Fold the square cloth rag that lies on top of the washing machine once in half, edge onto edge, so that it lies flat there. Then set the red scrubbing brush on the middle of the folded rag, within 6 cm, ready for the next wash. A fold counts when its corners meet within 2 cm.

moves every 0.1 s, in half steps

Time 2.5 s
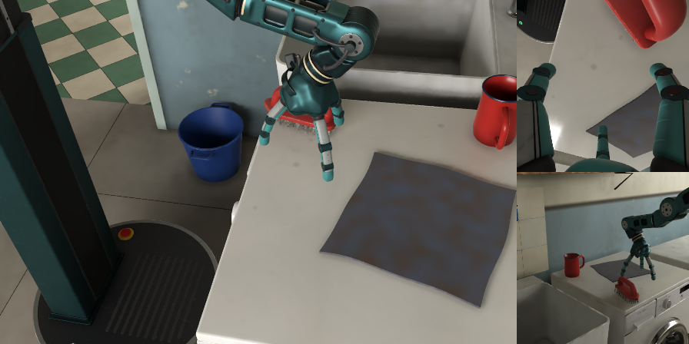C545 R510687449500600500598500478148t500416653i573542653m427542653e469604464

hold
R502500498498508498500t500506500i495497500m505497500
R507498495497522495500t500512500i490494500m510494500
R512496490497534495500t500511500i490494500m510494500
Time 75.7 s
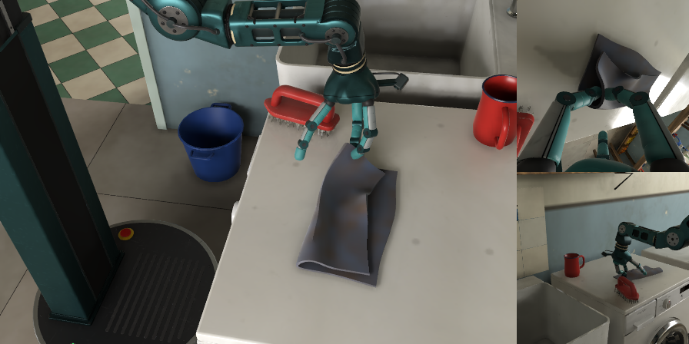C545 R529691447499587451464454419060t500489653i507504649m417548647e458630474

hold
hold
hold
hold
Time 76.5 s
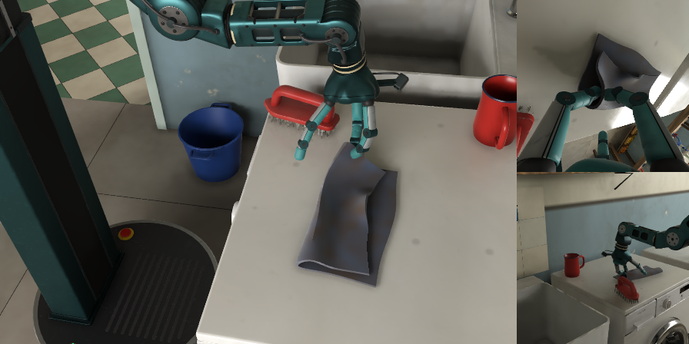C545 R529691447499587451464454419059t500488653i506503649m417548647e458630474

hold
hold
hold
hold
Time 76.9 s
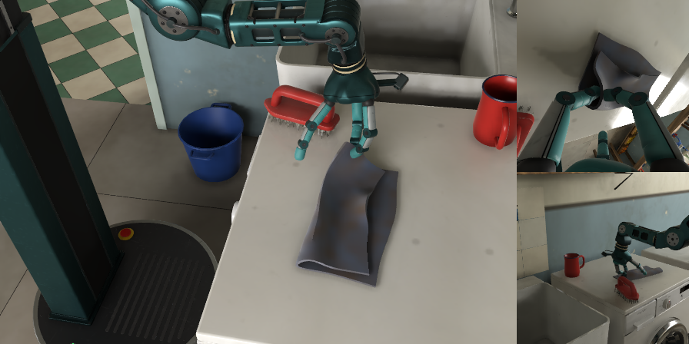C545 R529691447499587451464454419059t500488654i505503648m417548647e458630474

hold
hold
hold
hold
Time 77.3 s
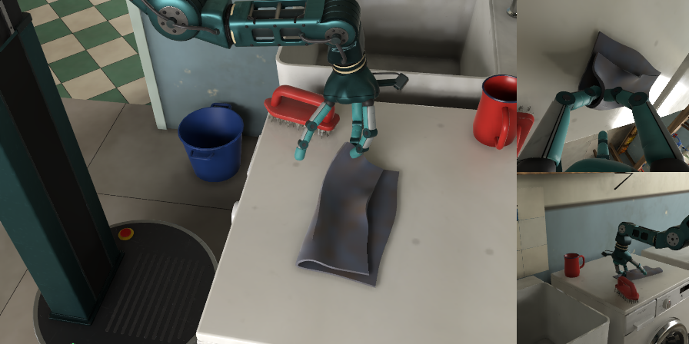C545 R529691447499587451464454419059t500488654i505503648m417548647e458630474

hold
hold
hold
hold
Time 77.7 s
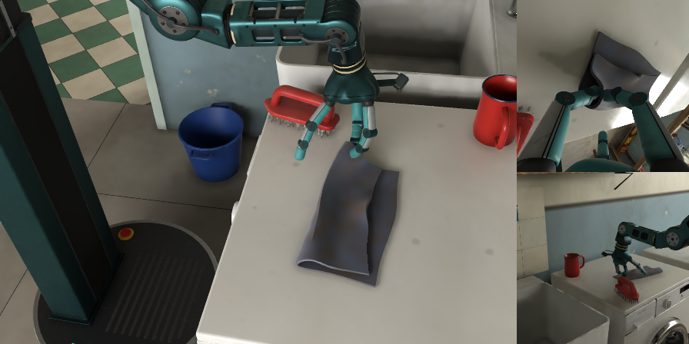C545 R529691447499587451464454419059t500488654i504503648m417548647e458629474

hold
hold
hold
hold
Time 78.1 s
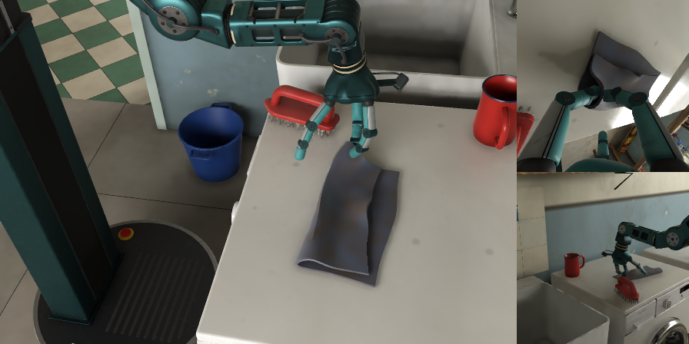C545 R529691447499587451464454419059t500487654i504502647m417548647e458630474

hold
hold
hold
hold
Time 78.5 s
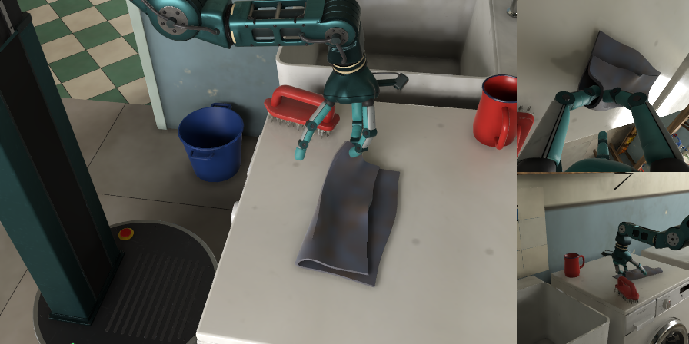C545 R529691447499587451464454419058t500487654i503502647m417548647e458630474

hold
hold
hold
hold
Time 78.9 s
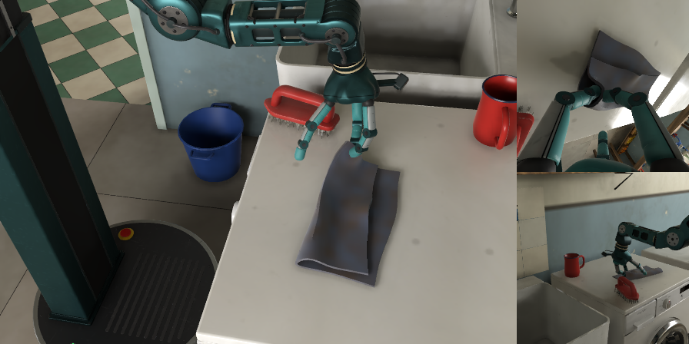C545 R529691447499587451464454419058t500487654i503502647m417548647e458630474

hold
hold
hold
hold
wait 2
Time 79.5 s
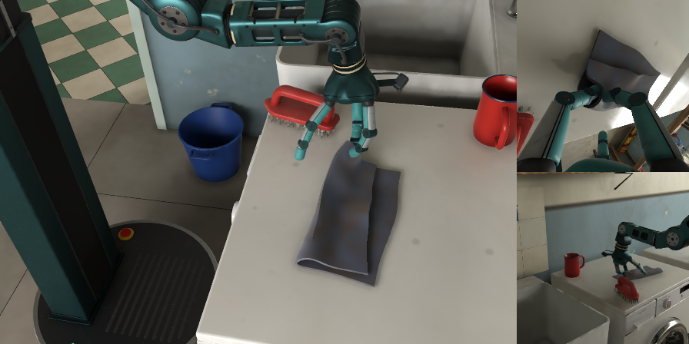C545 R529691447499587451464454419058t500487654i503502647m417548647e458630474

hold
hold
hold
hold
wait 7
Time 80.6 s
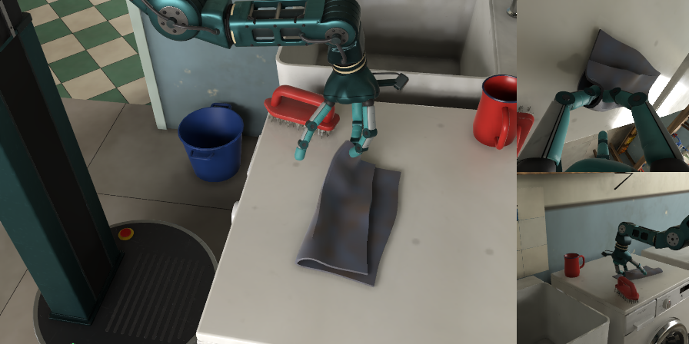C545 R529691447499587451464454419058t500487654i503502647m417548647e458630474

hold
hold
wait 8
R506494499500508492500
R515488499501516484500
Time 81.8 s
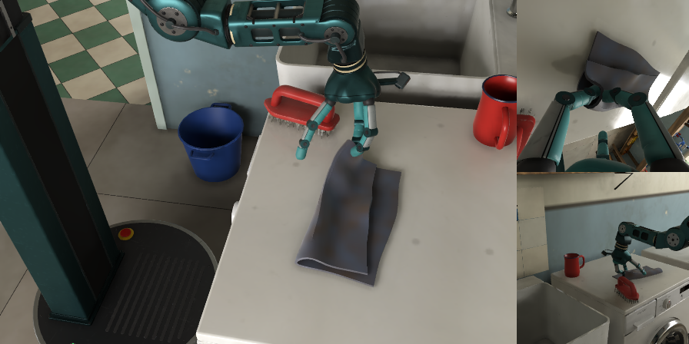C545 R530691446501587451459456420058t500487654i503502647m417548647e458630474

R519488496502520480500
R524492495502520480500
R528498494504518478500
R530500494504516478500
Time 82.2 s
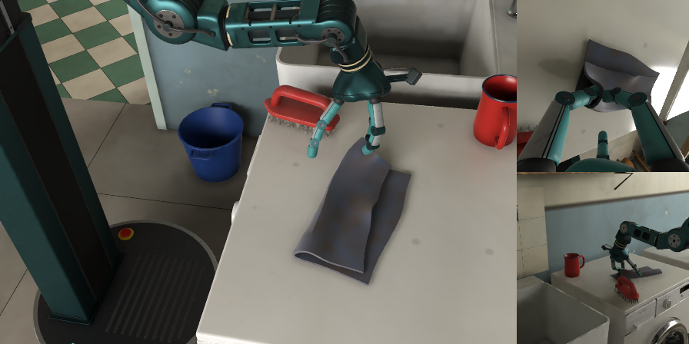C545 R535689445507588453442465426058t500487654i503502647m417548647e457631474

R526502495504514482500
R521502498503510484500
R515500499502506490500
R506500499501502494500
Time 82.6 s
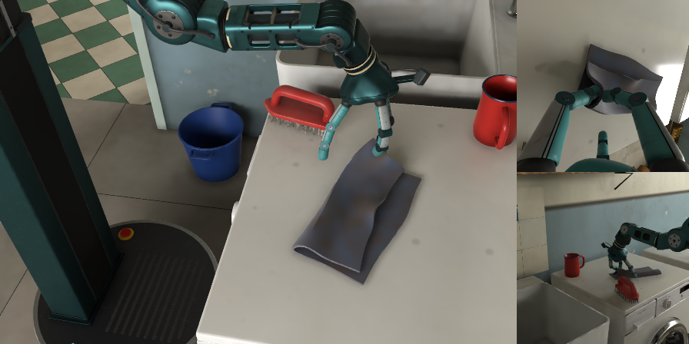C545 R540689445512588454434472430058t500487654i503502647m417548647e457631474

hold
hold
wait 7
Rm505497503
Rm510494504
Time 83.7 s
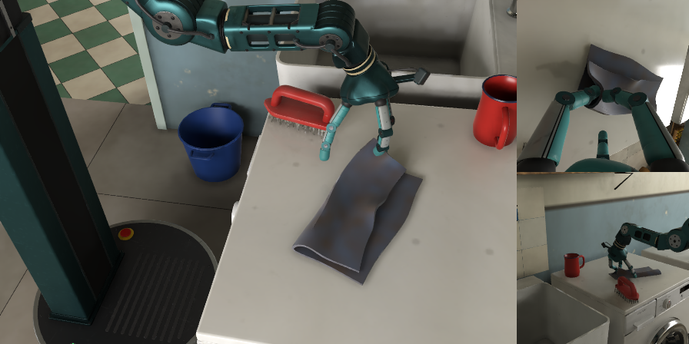C545 R540690445513588454434473430057t500487654i503502647m419547648e456631474

Rm517490507
Rm517490506
Rm517490505
Rm517490504
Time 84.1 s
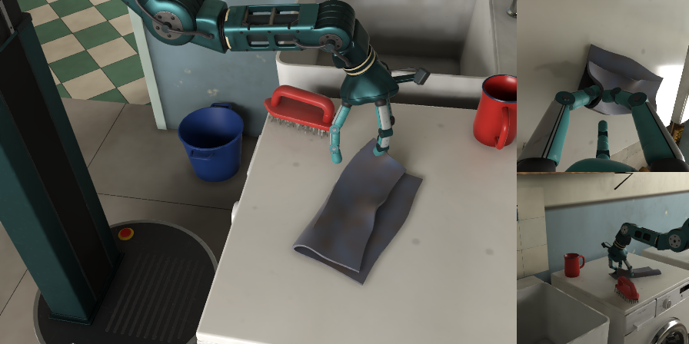C545 R540690445513588454434473430041t500487654i503502647m440535655e456631474

Rm517490502
Rm517490501
Rm517490500
Rm517490499
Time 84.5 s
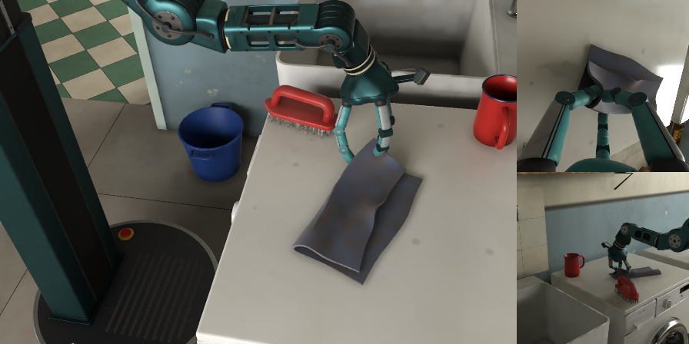C545 R540690445513588454434473430025t500487654i503502647m460523657e456631474

Rm517490497
Rm516491496
Rm515492496
hold
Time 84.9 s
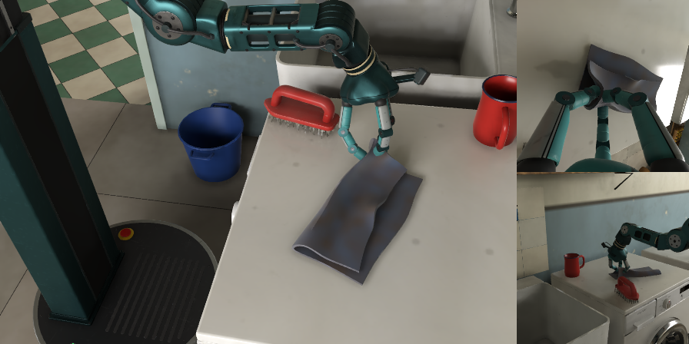C545 R540690445513588454434473430011t500487654i503502647m479512653e456631474

hold
hold
R500502500497500493500
R500502500495500487500
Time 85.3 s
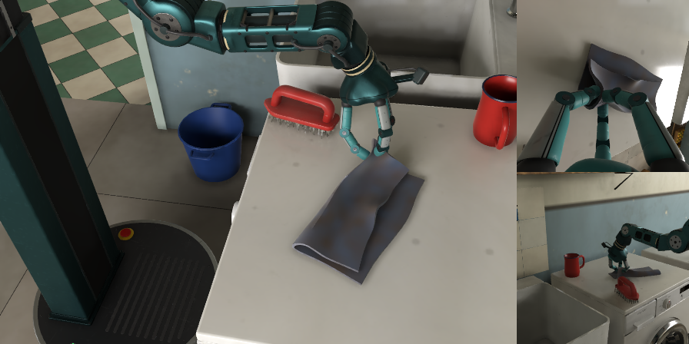C545 R540690445516587453433474430009t500487654i503502647m481511653e455632474

R498504500495500483500
R498502500494500480500
R498504500494500480500
R500504500494500480500
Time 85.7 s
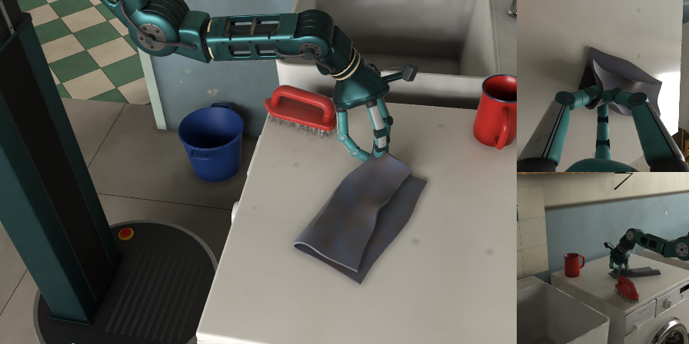C545 R540690445528582450430481431009t500487654i503502647m482511653e448638476

R502506498494500480500
R502508498494498480500
R502508498493498482500
R500508498493498482500
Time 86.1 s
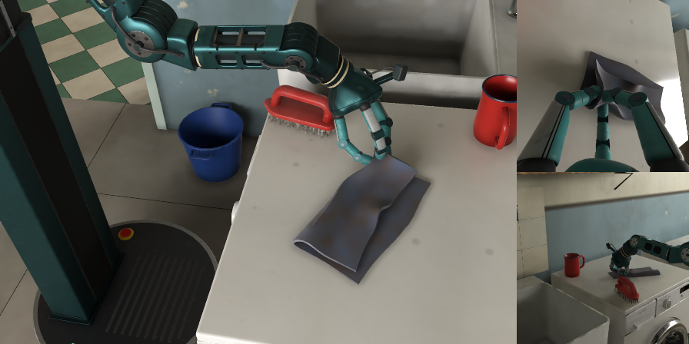C545 R541692444539575446429488431009t500487654i503502647m482510652e442641477

R502508498493498482500
R502506498495498485500
R500506498498500491500
R500504498499500496500
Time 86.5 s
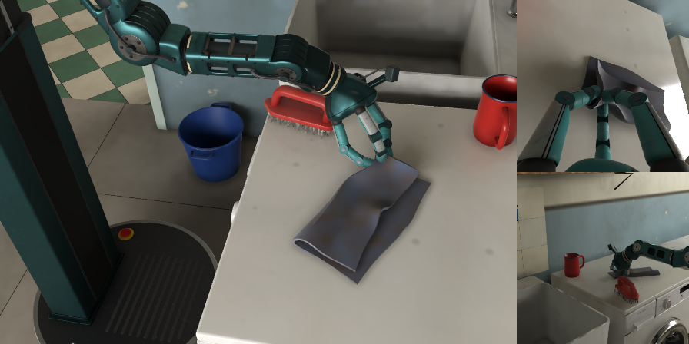C545 R541693444546569444428492431008t500487654i503502647m482510652e438643478

hold
hold
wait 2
R504504503
R505510503
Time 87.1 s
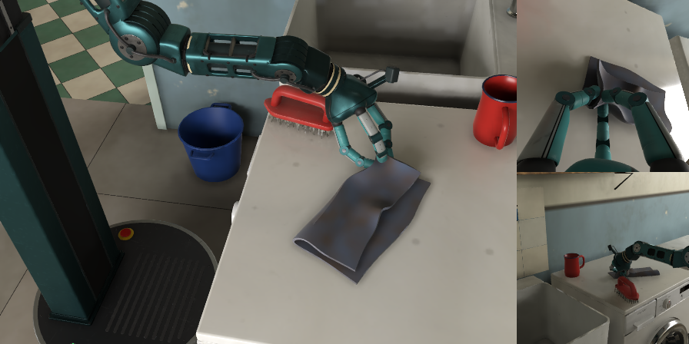C545 R542693444546569444428492431008t500487654i503502647m482510652e438643478

R508510502502500502500
R510510500
R513508499501500504500
R512506500501500506500
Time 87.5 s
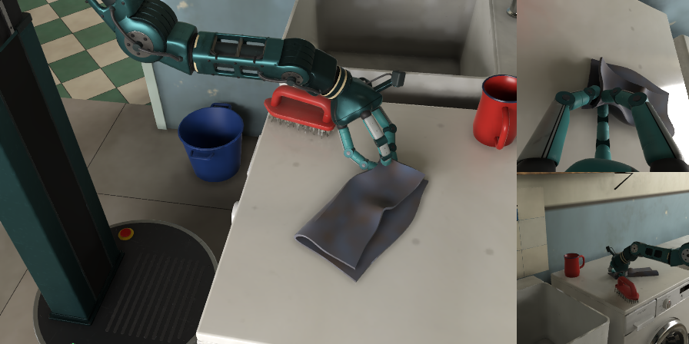C545 R544695444544571445428491431008t500487654i503502647m482510652e442642477

R510504500499500506500
R508504500499500504500
R508502500
R506500499500500502500
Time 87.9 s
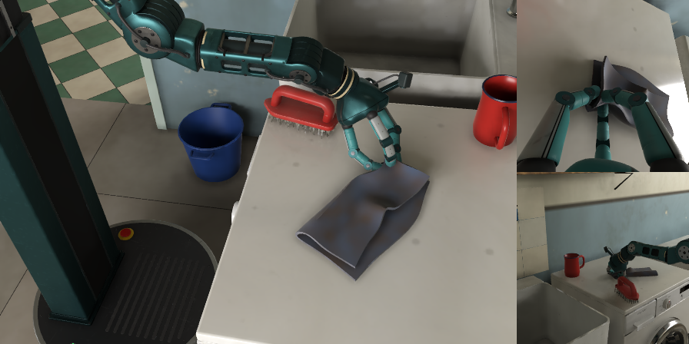C545 R546696444542572445429489431008t500487654i503502647m482510652e445640477

hold
hold
hold
R502500500503500507500
R502502498506500511500
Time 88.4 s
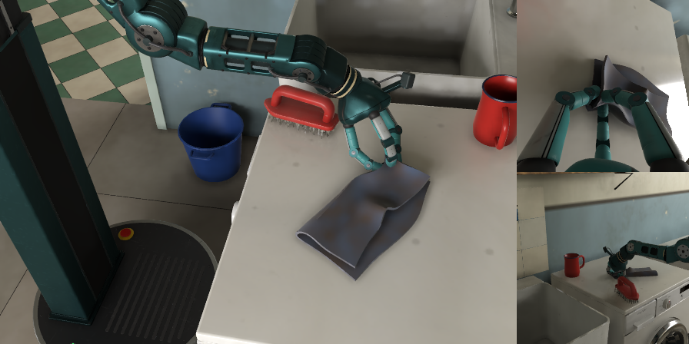C545 R546696444540574445429487431008t500487654i503502647m482510652e447639477

R505502497507500514500
R502504498509498516500
R502500498507498516500
R502502500507500516500
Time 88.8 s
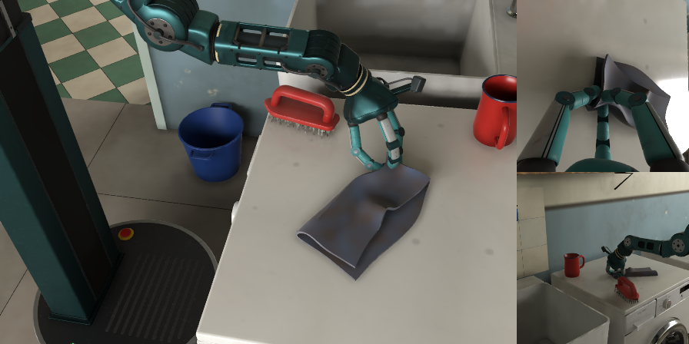C545 R546697444531580450431483429008t500487654i503502647m482510652e452635475

R502502500507500516500
R502500500507500514500
R502500500504500509500
hold
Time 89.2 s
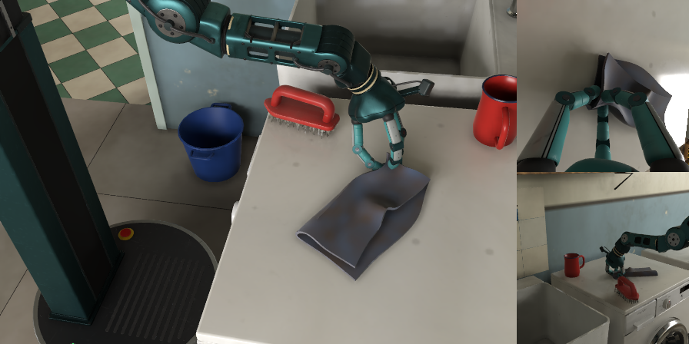C545 R547697444525585453433480429008t500487654i503502647m482510652e458630473

hold
hold
Rt500501498i511506503
Ri509505502
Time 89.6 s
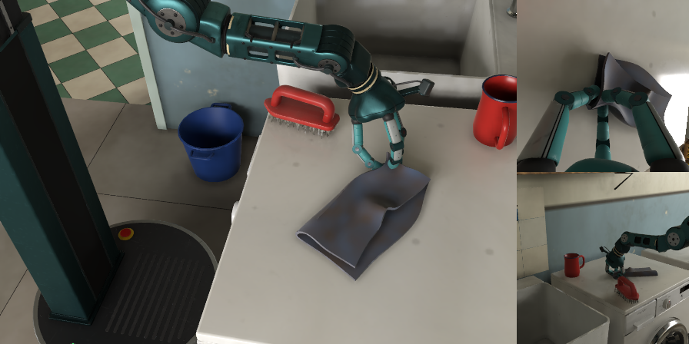C545 R546697444525585453433480429011t500486654i506503647m483510652e458630473

R500502500i510506503
Ri511506503
Ri511506503
Ri511506502
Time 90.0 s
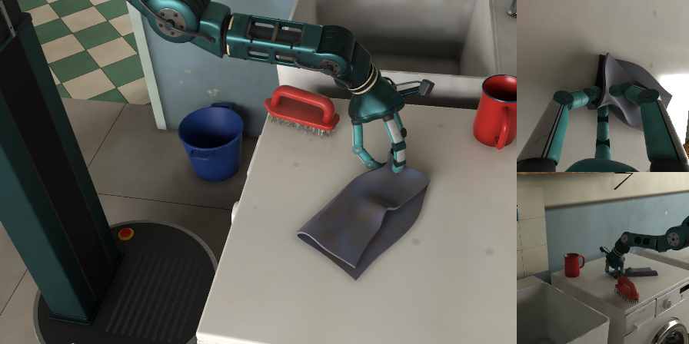C545 R546697444525585453433480429020t500488652i519511651m483510652e458630473

Ri511506501
Ri511506501
Ri510506501
hold
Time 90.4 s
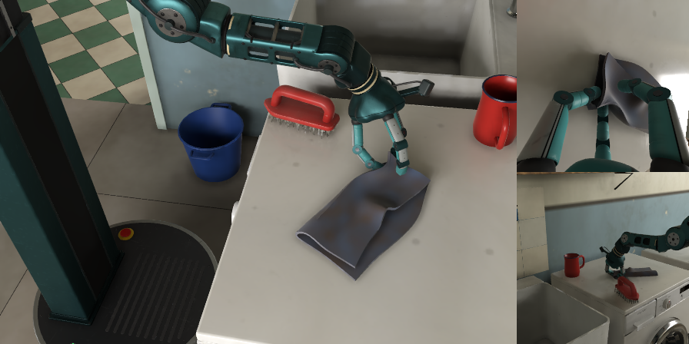C545 R546697444525585453433480429029t500488652i531518652m483510652e458630473

hold
hold
R500498510
R500498520
R500496531499500506500
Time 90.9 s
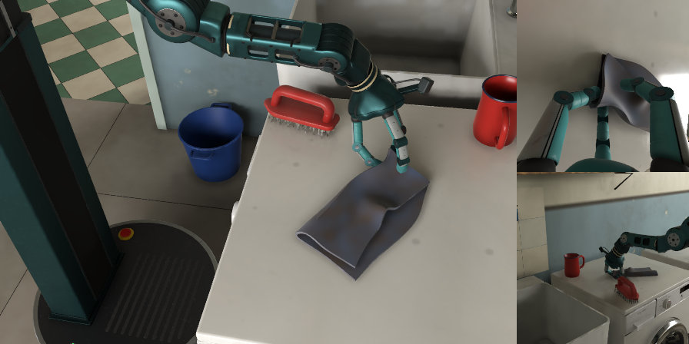C545 R546697446525585453433480429031t500488652i533519652m483510652e457630474

R501490537500500512500
R505478536497498522500
R505466527495498532500
R502452509494496538500
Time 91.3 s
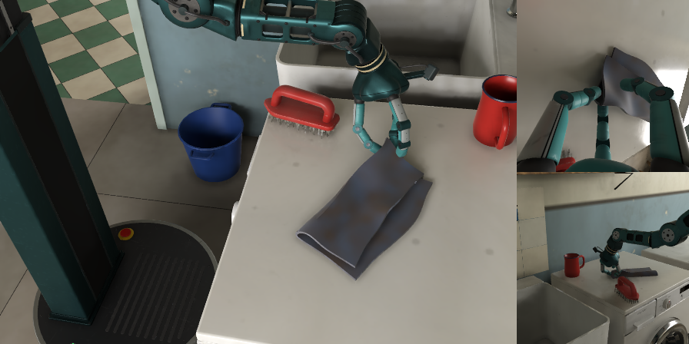C545 R547693453512586451438468429031t500488652i533519652m483510652e465624477

R496446489497498536500
R490456480511510517500
R484472476524524493500
R477484471531530480500
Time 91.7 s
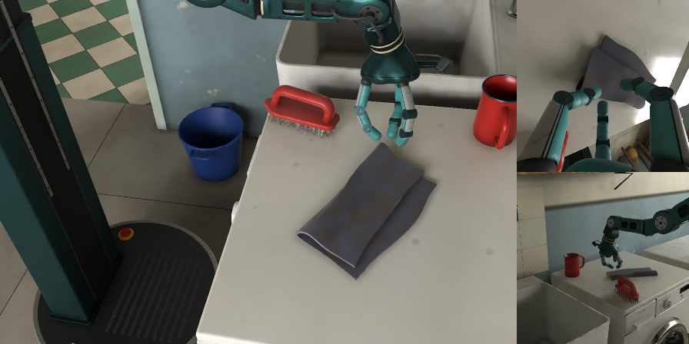C545 R545684450498590457437466430031t500488652i533519652m483510652e470617474

R476484466532532476500
R477486465532532476500
R477488465532532476500
R476490466530530476500
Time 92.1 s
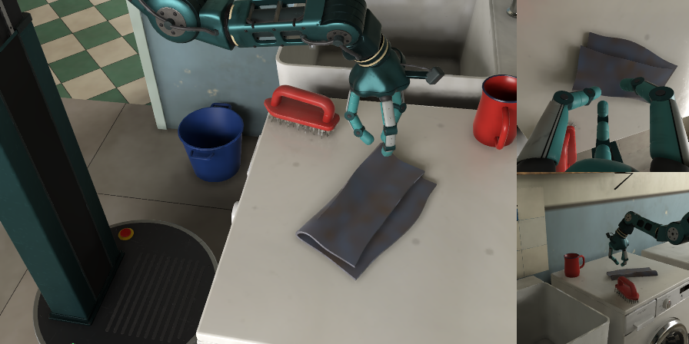C545 R540681443508597479418494443031t500488652i533519652m483510652e459627467

R478490469527528479500
R481492474522524482500
R486494479517518487500
R490496488512510492500
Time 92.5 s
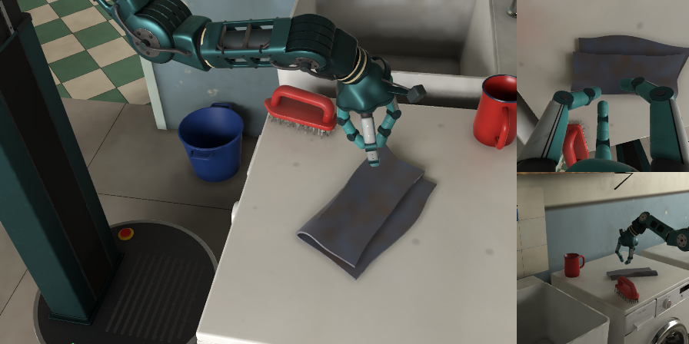C545 R536679438519598493410514459031t500488652i533519652m483510652e450633463

R497498495505504495500
hold
R500500500500502500500
hold
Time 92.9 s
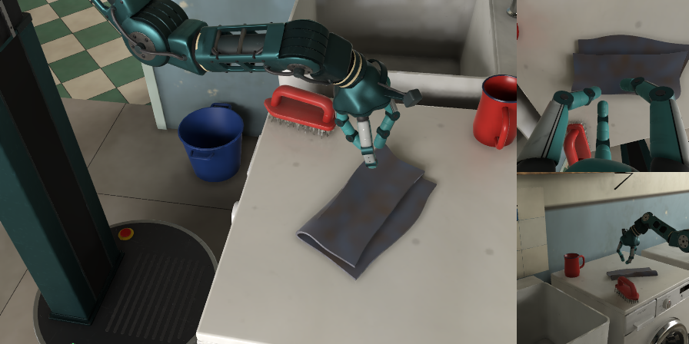C545 R536679437521598496409517461031t500488652i533519652m483510652e449634462

hold
Rt500502500i503502500m492505500
Rm490506501
Rm484509504
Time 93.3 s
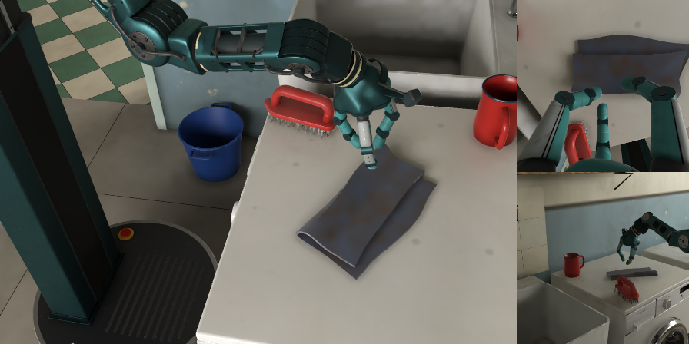C545 R536679437521598495409517462037t500489652i536521652m475514653e449634462

Rm484509503
Rm483510502
Rm483510501
Rm483510500
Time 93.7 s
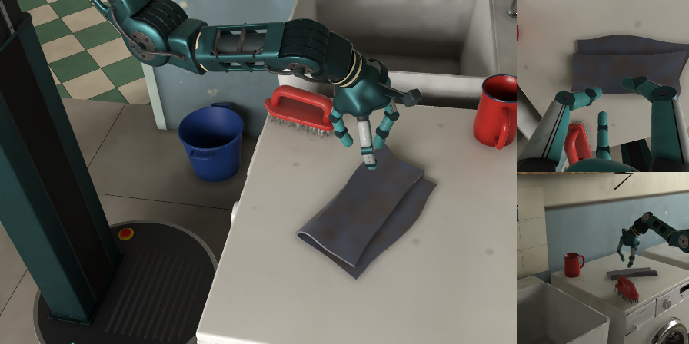C545 R536679437521598495409517462053t500490652i536521652m455526656e449634462

Rm483510498
Rm483510497
Rm483510496
Rm483510495
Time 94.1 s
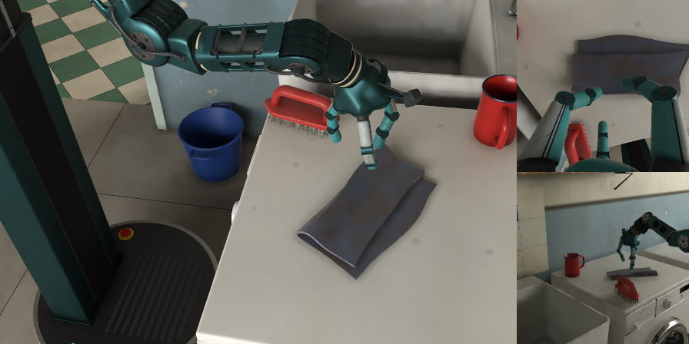C545 R536679437521598495409517462069t500490652i536521652m434538653e449634462

Rm483510493
R502500502498498502500m484509492
R511496515490492508500m484509491
R523490529483484515500m488507493
